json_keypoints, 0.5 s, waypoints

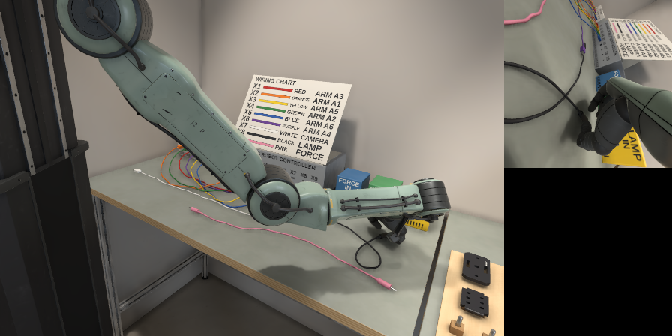R 683 301 16, 36 35 -86, -55 83 11, 13, tips 23 33 129, 23 79 131, 8 52 89, -14 48 79. Base. Camera 351 -508 493, -7 93 -36, 99 9 4
{"arm": {"points": [639.4, 259.4, 119.6, 691.6, 287.6, 14.0, 673.4, 315.3, 17.7], "thumb": [22.5, 33.3, 128.8], "index": [23.2, 79.3, 130.6], "middle": [8.0, 52.2, 89.2], "ring": [-13.6, 48.4, 79.3]}, "base": [0.0, 0.0, 0.000]}

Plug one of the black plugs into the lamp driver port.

{"arm": {"points": [635.8, 260.0, 155.4, 683.0, 282.7, 46.2, 682.4, 313.9, 57.4], "thumb": [22.4, 33.2, 128.8], "index": [23.1, 79.6, 131.0], "middle": [8.0, 52.0, 88.9], "ring": [-13.6, 48.5, 78.9]}, "base": [0.0, 0.0, 0.001]}
